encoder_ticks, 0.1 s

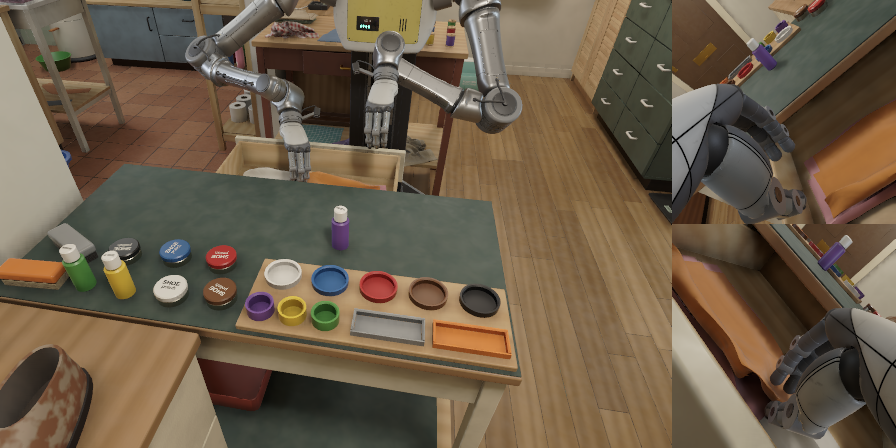R joints 19 56 -42 125 -164 54 -137, 508 -185 719, 28 1 -96, 88 40 26, 16, tips 16 35 134, 24 67 135, 6 67 135, -11 67 131. L joints 42 24 -70 132 0 -113 78, 491 14 842, 18 5 -98, -98 7 -18, 40, tips 14 -23 135, 25 -79 136, 6 -79 136, -11 -80 131. Torso joints 649. Base. Camera 1506 62 1376, -77 -11 -63, -15 99 0
2262,2687,1575,3471,179,2661,486,16,16,35,134,24,67,135,6,67,135,-11,67,131,2524,2320,1247,3555,2043,766,2932,40,14,-23,135,25,-79,136,6,-79,136,-11,-80,131,649,0,0,2048

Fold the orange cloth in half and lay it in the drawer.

2260,2690,1575,3473,179,2660,487,9,17,39,134,24,63,135,6,62,135,-11,62,131,2524,2320,1247,3555,2043,765,2932,40,14,-23,135,25,-80,136,6,-79,135,-11,-79,131,649,0,0,2048
